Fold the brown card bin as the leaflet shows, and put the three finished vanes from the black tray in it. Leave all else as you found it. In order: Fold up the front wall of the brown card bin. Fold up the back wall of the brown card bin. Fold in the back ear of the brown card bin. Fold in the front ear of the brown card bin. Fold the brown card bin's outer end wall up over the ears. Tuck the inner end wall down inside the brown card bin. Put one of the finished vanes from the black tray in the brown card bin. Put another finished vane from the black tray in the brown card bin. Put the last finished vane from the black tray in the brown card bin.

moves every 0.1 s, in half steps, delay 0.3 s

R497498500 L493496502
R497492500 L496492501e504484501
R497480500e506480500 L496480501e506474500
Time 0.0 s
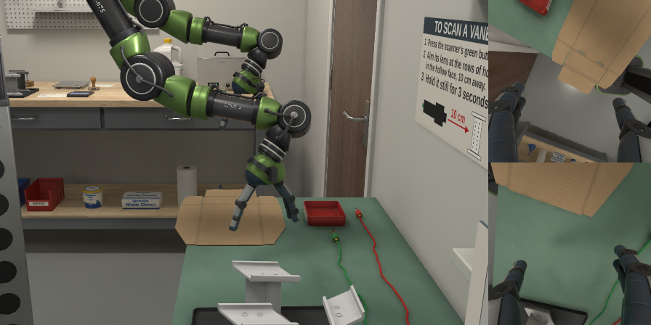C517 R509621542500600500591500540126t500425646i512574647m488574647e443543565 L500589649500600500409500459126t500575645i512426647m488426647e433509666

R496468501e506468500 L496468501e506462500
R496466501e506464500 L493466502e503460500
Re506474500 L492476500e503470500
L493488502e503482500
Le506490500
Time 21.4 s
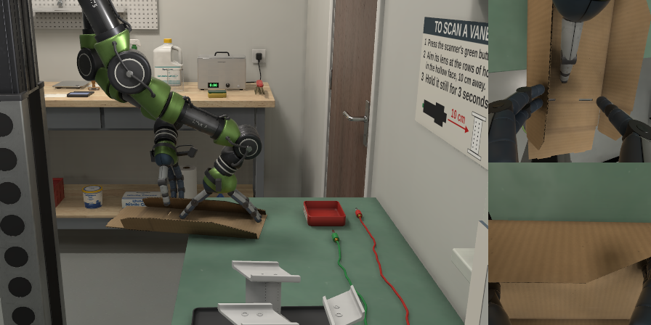C517 R482647601500600500600500492126t500397626i512602628m488603628e429544586 L450631604514596477482480404081t500551646i512453647m488452647e385550687

Li500482491m500474485
Lt500510494i500487492m500485490
Lm500499498
Lm500507503
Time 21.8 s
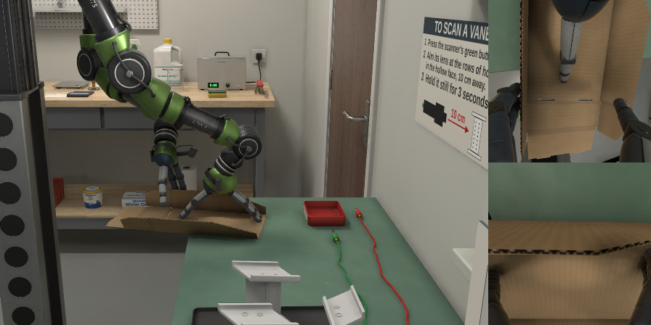C517 R482647601500600500600500492126t500397626i512602629m488602628e429544586 L450631603514596477482480404126t500579643i512421643m488418643e385550687

Li500501500m500508504
L498502484i500503502m500507504
L494502463i500503502m500506503
L492502445
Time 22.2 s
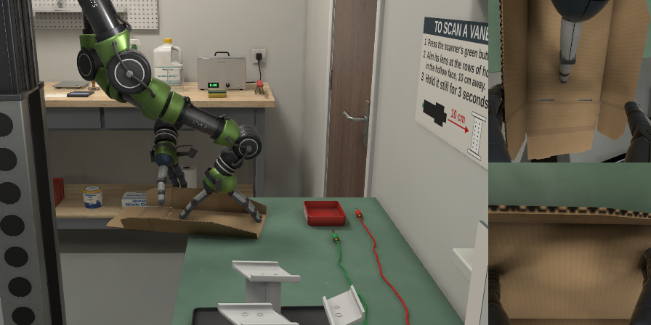C517 R482647601500600500600500492126t500397627i512602629m488602628e429544586 L450631603514596477482479404126t500589637i512408635m488407635e385550687

L490502435i500502501m500506503
L492508439506500500500
Ri500496503 L494514449517500497500i500503502m500507505
Rt500506505 L497522466527500495500m500509506
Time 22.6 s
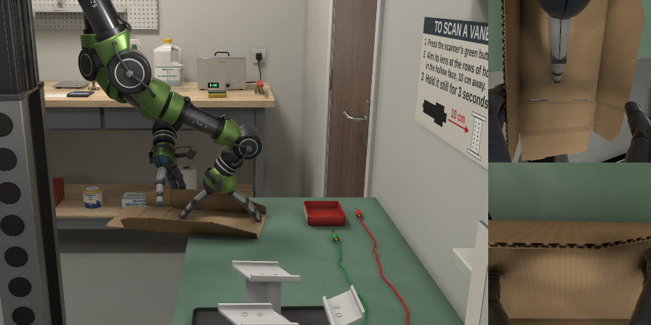C517 R482647601500600500600500492126t500397627i512602629m488602628e429544586 L449631600514596477482479404126t500589637i512411637m488410636e387550685

L498526484534500494500m500510506
R491520497 L503518508528500494500i500504503m500511507
R491516497 L506504531i500504503m500512507
R491508497m500494504 L509490548i500504502m500511506
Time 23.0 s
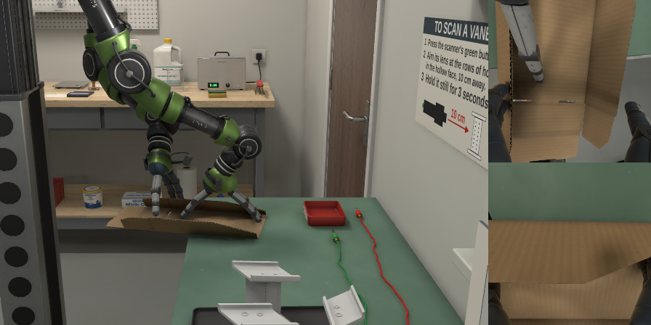C517 R482647601500600500600500492126t500397626i512603628m488602628e429544586 L448633591515598485482488402126t500589637i512410636m488408635e392549678

R491500497 L511484561500500497500i500501501
R499496499499508501500t500507506 L517488563500510497500t500495503i500499499
R508498500499522501500t500507505i500497502 L522496560500522497500t500494504
R518500501500536500500m500497502 L529500556501534499500t500494504m500504501
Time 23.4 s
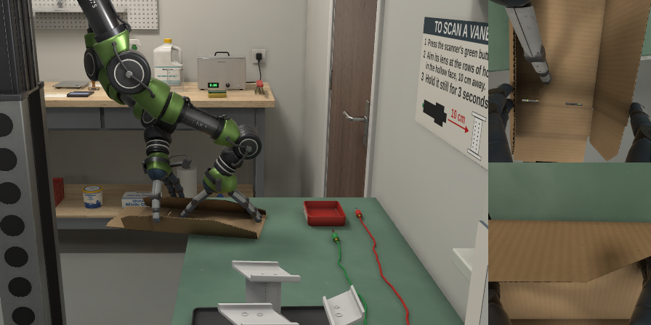C517 R482647601501600500600499492126t500396626i512602629m488602629e429544586 L449634594518598497481500402126t500593634i512414639m488413639e392549677

R524502501500542500500t500504503i500499501m500499501 L533502555501540499500t500494504i500499499m500501500
R525502500500544500500t500502502i500501500 L536502552501544499500t500494503m500499499
R525502500500544500500t500501501m500501500 L539502552500544500500t500495503m500498499
R524502501500546500500t500500501i500501499 L540502550501544501500m500497499
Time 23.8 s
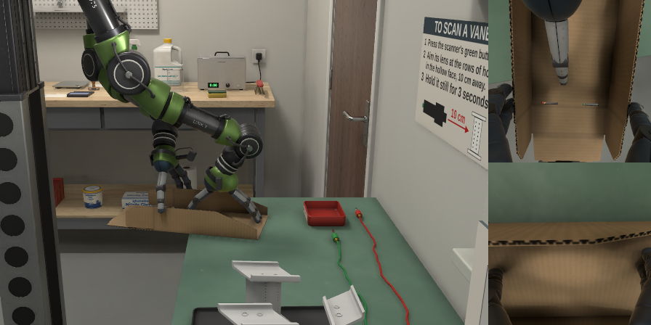C517 R484646601500600500599500483126t500401629i512599631m488598631e429544585 L452632604518598494472499404126t500591635i512413638m488418641e390550682

R523502500500546500500t500499499m500501499 L542502549503544500500m500497499
R523502500501546499500i500501499m500501499 L546502545503544500500m500498499
R523502500501544499500t500499499i500501499 L547502543501542499500m500499499
R523502500501544499500t500499499i500501499m500501499 L552502542501542499500
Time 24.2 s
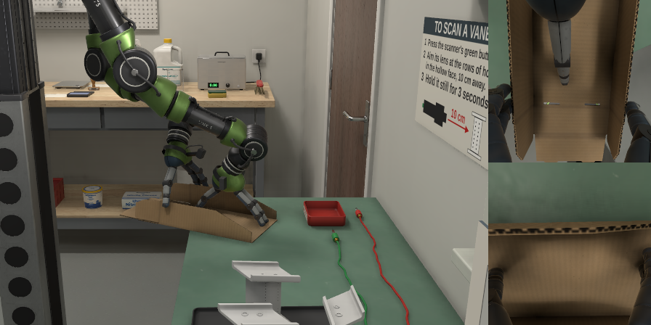C517 R488646601500600500591500459126t500400629i512601630m488600630e433542584 L459632612516598489448499414126t500588637i512412638m488415639e393550682

R521500498500544500500t500499499i500501499 L552502539501542499500
R514480497500538500500t500499499 L543502530503534500500t500498501
R507446493499530501500m500501499 L524500518503520500500m500499500
R501422482500532503500
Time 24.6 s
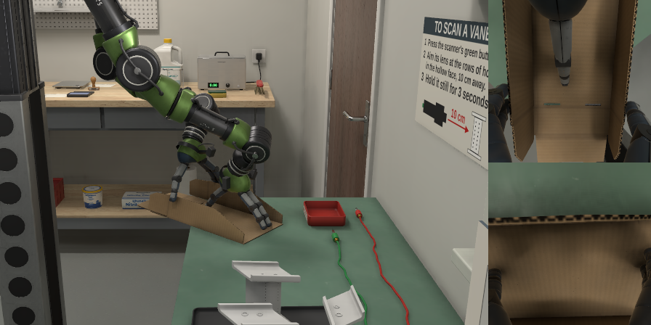C517 R493646601500600501578500437126t500399628i512601629m488601629e435541583 L467632619513598485429499430126t500588637i512412638m488412638e401548679

R495416468500544506500t500498499
R494434460502556507500 Lt500499501i500501501
R495454465500564508500i500501499 Lm500501501
R498472476502566510500
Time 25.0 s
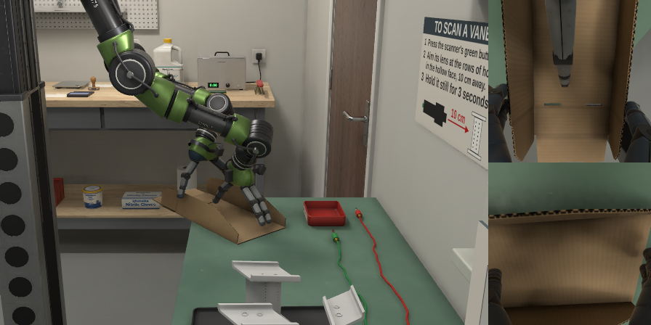C517 R495639600499600500564501423126t500399628i512601629m488601630e429544581 L473632623510598484419499442126t500588637i512412637m488411637e408546677

R500482486502568510500 Lm500502501
R500490492502568510500 Li500502501
R500492494500568508500
R500494494500566508500 Lt500498501i500502501m500502500
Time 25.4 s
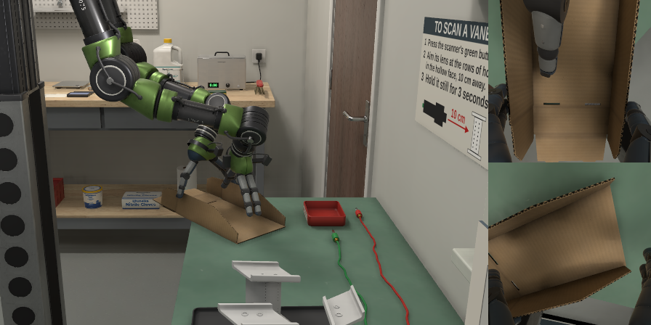C517 R494631594495600501538503407126t500397627i512601629m488601630e421547578 L472632623511598484419499442126t500589637i512411637m488411637e408546677

R499496496500566508500 Li500502501
R500498497500566508500
R500500497500566508500 Lm500501501
R501500499502566507500
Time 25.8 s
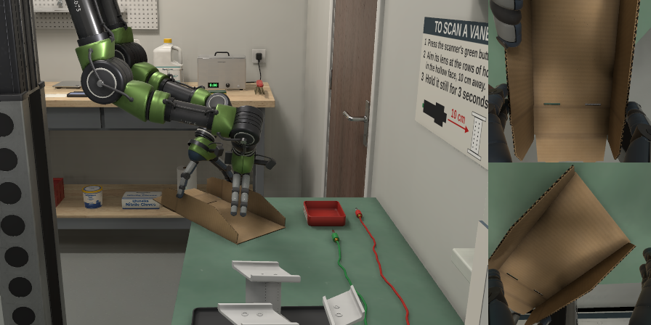C517 R495629593490599505493505400126t500397627i512601629m488601630e416548577 L472632623510598484419499442126t500589637i512412638m488412638e408546677

R500500497502566507500
R499500499500566508500
R500500497500566508500
R499500499502552507500
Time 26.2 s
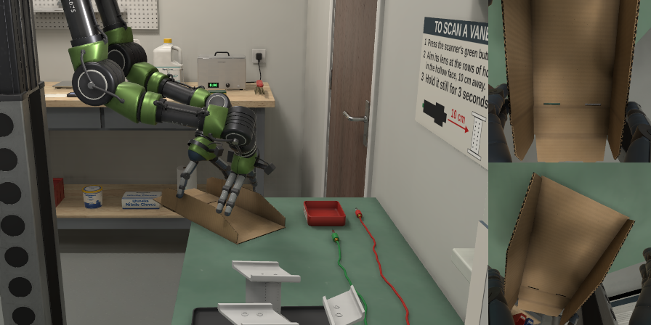C517 R495629592487599509460504408126t500397627i512601629m488601630e412549577 L472632623510598484419499442126t500589637i512412638m488412638e408546677

R500498500500532503500
Lm500501501
R499498501
hold
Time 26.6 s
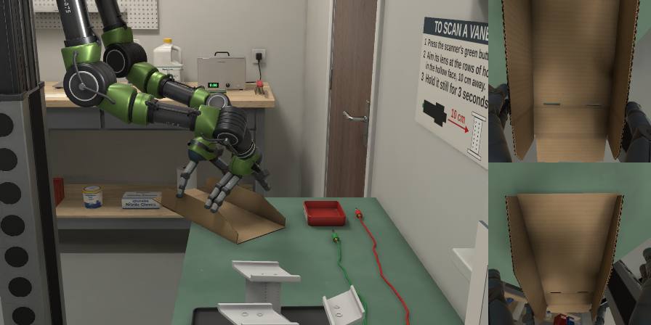C517 R495629592487598516425501433126t500397627i512601629m488601630e407550578 L472632623510598484419499442126t500589637i512412638m488412638e408546677

Rt500501501i500499501m500499501 Lm500501500
R496504501
R493514502t500506505i500495504m500495504
R490522502t500504502i500496502m500496502
R490526502t500504503i500497503m500497503
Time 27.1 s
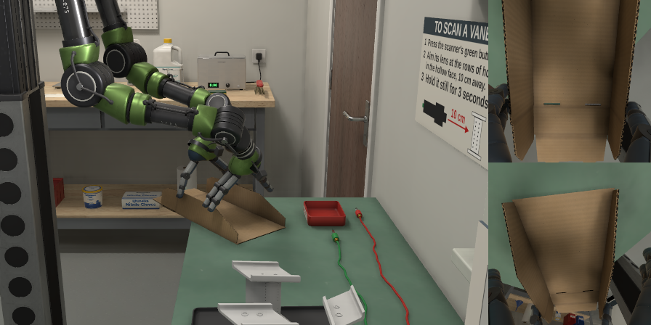C517 R495629592487598516422500438126t500397627i512601629m488601630e406550578 L472632623510598484419499442126t500589637i512412638m488412638e408546677

R493520502t500511507i500491506m500491506 L499486501m500500501
Rt500499499i500499500m500499500 L499462501
Rt500501500i500499500m500499500 L488452521497498500500i500501501
Rt500500499i500500499m500500499 L468456553493496504500i500499500
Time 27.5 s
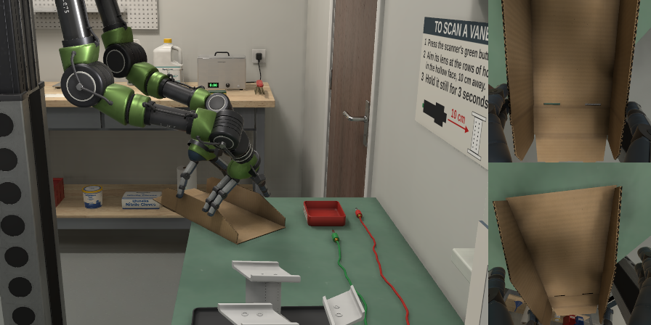C517 R494632592487598516422500438126t500402631i512597632m488597633e406550578 L472632623510598484419499442126t500589637i512412638m488412638e408546677

R497500500500500500500t500500499i500503498m500503498 L450474583489494509500m500500499
R499502501 L441488599487492513500t500501499m500500499
R499508501t500499499i500503498m500503498 L443510584485494516500
R499518501t500498499i500501499 L449536553485496519500
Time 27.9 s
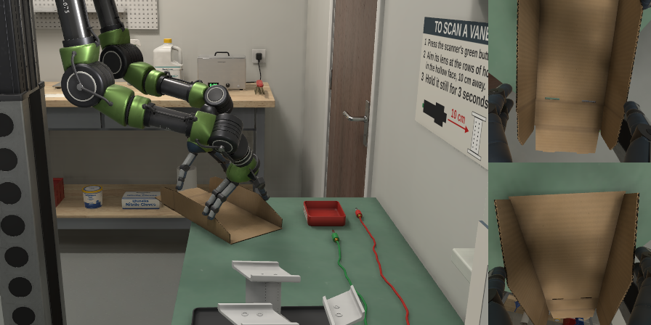C517 R494634592487598516422500438126t500403631i512594634m488594634e406550578 L471626626510598483419498441126t500588638i512413638m488412638e403548680

R497522500 L449542509488498516500
Rt500498499i500499501 L440530470
R497510500m500498501 L442510439
Rt500503502i500498501 L453498416497500500500
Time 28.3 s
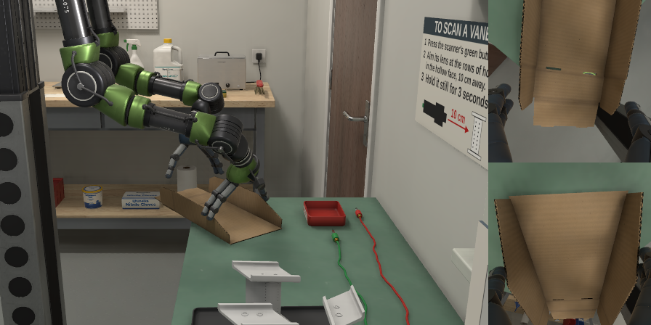C517 R494634592487598516422500438126t500404631i512597632m488598631e406550578 L462626639504597476422488439126t500588637i512412638m488412638e394550686

Rt500505504i500496503m500497503 L486494405496500499500i500503501
L518496406493500496500
Rm500496503 L547496420493500496500
Rm500495504 L564498442493498496500i500503501
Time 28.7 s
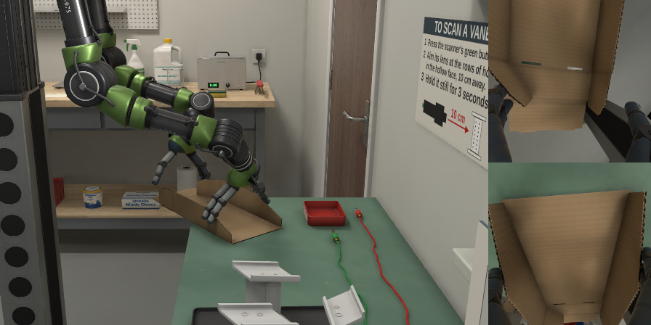C517 R494637592487598516422500438126t500401630i512597632m488597632e407550578 L452630632499596472423481439126t500589637i512410637m488412637e390550686

Rt500502501m500495503 L569498466493498496500
L566498486
L549498498496500496500i500499500
L527498504
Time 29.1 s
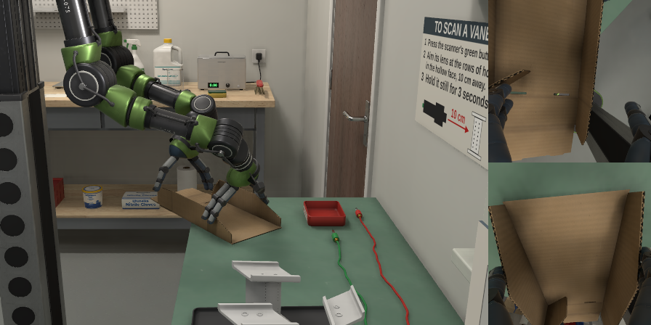C517 R494637592487598516422500437126t500403632i512596633m488597632e407550578 L456630619500595470423481439126t500589637i512413638m488412637e399549681

Rt500503502 L487496510503502500500i500498499
Ri500498501 L449492518510502501500i500498499
Rt500502501m500498501 L427490538517502497500i500497499
Rt500501500i500499500m500499501 L426488562521502490500i500497499
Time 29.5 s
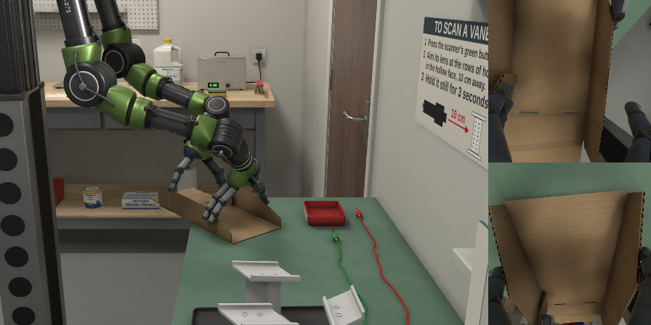C517 R494637592487598516422500438126t500403631i512595633m488596633e407550578 L467630616502594467423480439126t500589637i512414639m488412637e407547678

Rt500499500 L446490579525500480500
L467498580528500471500
R499502501i500501500m500499501 L488510569529500467500i500501500
Ri500501499m500499500 L508518558526500467500
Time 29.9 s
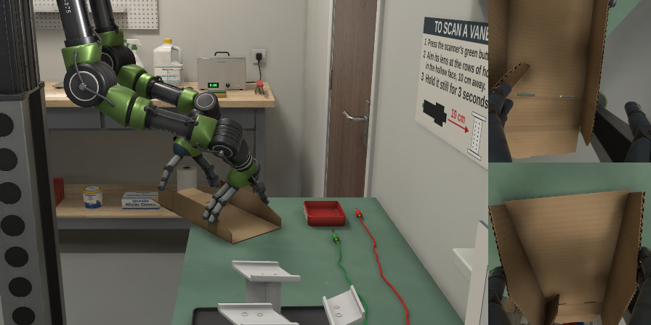C517 R494637592487598516422500438126t500405632i512595633m488595633e407550578 L458628622504596474422486438126t500589637i512412638m488412637e396549683

R499502501t500503502i500499500m500498501 L532518550521500476500
Rt500505503i500497502m500496503 L557510547512500484500
Ri500499501 L577500536
Ri500499501 L589496517501500496500
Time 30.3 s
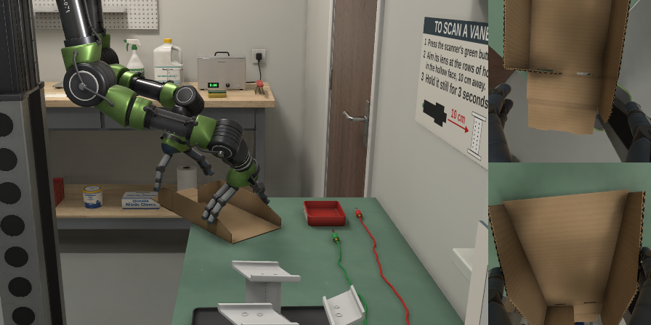C517 R494637592487598516422500438126t500401630i512596633m488597632e407550578 L455629633518598488422507438126t500589637i512412638m488412637e383550689

Ri500498501m500498501 L587496487499500496500
Rt500502501i500499501m500499500 L581496459496500496500t500499501
Rt500501501m500500499 L563496438494500494500
Rm500501499 L541496426494500494500
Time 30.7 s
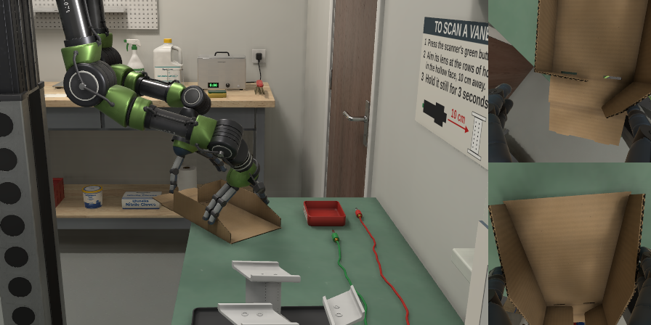C517 R494637592487598517422500438126t500404631i512594634m488594634e407550578 L465631641527596494423518439126t500590636i512412638m488412637e389550687

L516496426494502494500t500499501
Rt500501500m500501499 L498498434
L489498453
Ri500499500 L490498473t500501500
